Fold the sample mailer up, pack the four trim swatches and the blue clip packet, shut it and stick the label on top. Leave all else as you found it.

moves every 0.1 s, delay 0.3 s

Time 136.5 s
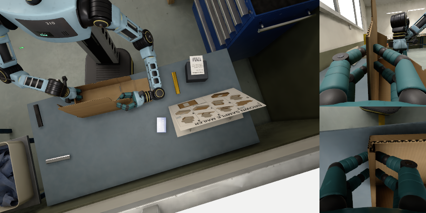C583 R379763292498600498598502521003t518489627i519509627m481509627r481490627e309726316 L448733279408471472467511594000t519506631i519492631m481494631r481507631e476735368

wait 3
R500501501i500476486m500476486r500529481
hold
hold
R500500501 L500499501
R499499501
R497499501501499500500 L499498502
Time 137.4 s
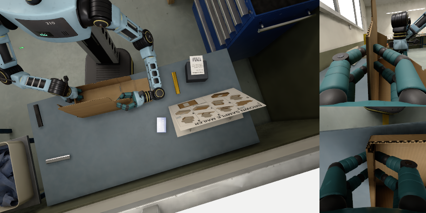C583 R379763292496600497598505521003t518489627i519508627m481509627r481490628e310725315 L448733279408472472467511594000t519506631i519492630m481494631r481507631e476735367

R494499500 L496498503500499500500
R490499500501497499500 L492498505499498500500
R486499499500497497500 L488499507499497500500
R483500498501495497500 L485499509499495500500
R481500497501495497500 L482499510499495500500
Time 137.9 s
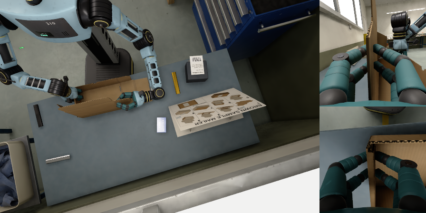C583 R378763292496600498597504522003t518489627i519509627m481509627r481490628e309725315 L447733280409472471467510594000t519506631i519493630m481494631r481507631e476736369

R480500497501494498500 L481499511499494500500
R479500497500494499500 L481499511499494500500
R479500497500494499500i500476485r500529479 L481499511500494500500
R479500498500494500500 L481499511500494500500
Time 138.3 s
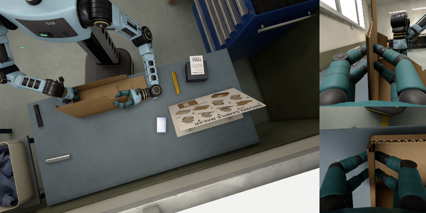C583 R373763291499600499596501527003t518489627i519509627m481509627r481490628e302725316 L442733282410471467462511592000t519506631i519493630m481494631r481507631e473737375

R481500498500495500500 L482499510500495500500
R483499498500495500500 L484499509499496500500
R486500498 L487499507499497500500
R490501498501497500500 L491500506
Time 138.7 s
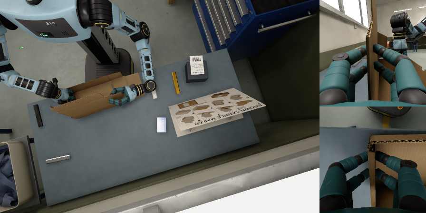C583 R366763290501600499594500533003t518490627i519509627m481509627r481490628e296723318 L436733285413472460456510589000t519506631i519493630m481494631r481507631e469738383

R494501499 L495500504499498500500e500499505
Rt500512495i500481490m500481491r500523486 Le501499502
R501497498500499501500t500504498i500493497m500493497r500508496 L499500501
R504494496500498501500t500499500i500501500m500501500r500499500e504493491
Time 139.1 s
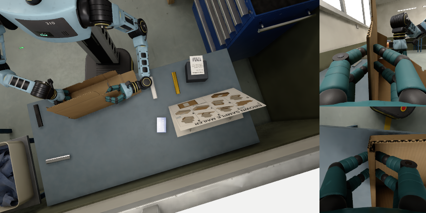C583 R362763289501600499593500537003t518490627i519509627m481510627r481490627e293722318 L432733287414471458453510588000t519506631i519493630m481494631r481507631e467738386

R505494496t500497500i500503500m500503500r500497500
Rt500495500i500505500m500505500r500496500
Rt500485502i500517502m500516502r500485502
Rt500481502i500517502m500516502r500481502
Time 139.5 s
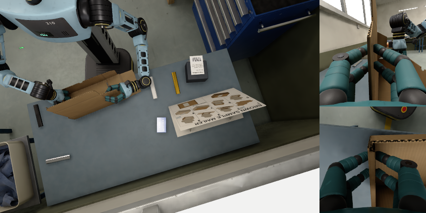C583 R362763288500600499592500538007t518488628i519510628m481511628r481488628e294721317 L432733287415471457452511587000t519506631i519493630m481494631r481507630e468738386

Rt500487502i500514502m500513502
Rt500495501m500508501r500492501
Ri500504501m500504501r500499501
Rr500501501
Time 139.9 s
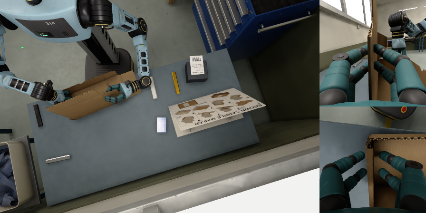C583 R363762288500600500592500539036t518472630i519524630m481524630r481474630e294721316 L432733287414471457452511587000t519506631i519493630m481494631r481507630e468738386

R499499501
hold
R499499500
hold
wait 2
